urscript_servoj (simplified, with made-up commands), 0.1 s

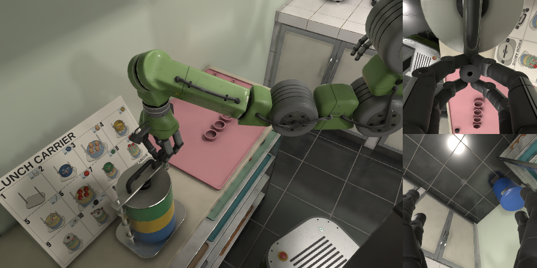R joints 32 -24 76 59 123 144 27, 409 -398 201, 0 0 -100, 42 91 0, 126, tips 18 -74 147, 18 74 147, -18 74 147, -18 -74 147. L joints 55 -3 76 39 121 147 -90, 345 570 251, 0 0 -100, 92 40 0, 1, tips 19 8 146, 18 -9 147, -18 -10 146, -18 9 146. Torso joints 840. Base. Camera -148 760 859, 59 -37 -72, -53 -85 0
right: servoj([0.5501, -0.4176, 1.3265, 1.0250, 2.1512, 2.5119, 0.4655])
right: rq_move(0)
right: set_thumb([0.018, -0.074, 0.147])
right: set_index([0.018, 0.074, 0.147])
right: set_middle([-0.018, 0.074, 0.147])
right: set_ring([-0.018, -0.074, 0.147])
left: servoj([0.9545, -0.0601, 1.3267, 0.6871, 2.1113, 2.5594, -1.5708])
left: rq_move(253)
left: set_thumb([0.019, 0.008, 0.146])
left: set_index([0.018, -0.009, 0.147])
left: set_middle([-0.018, -0.010, 0.146])
left: set_ring([-0.018, 0.009, 0.146])
set_torso([0.840])
set_base([0.000, 0.000, 0.0000])

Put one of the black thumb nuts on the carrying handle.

left: servoj([0.9536, -0.0602, 1.3232, 0.6880, 2.1134, 2.5573, -1.5688])
left: rq_move(219)
left: set_thumb([0.019, 0.019, 0.147])
left: set_index([0.018, -0.019, 0.147])
left: set_middle([-0.018, -0.019, 0.146])
left: set_ring([-0.018, 0.019, 0.147])
set_base([0.000, 0.000, -0.0003])
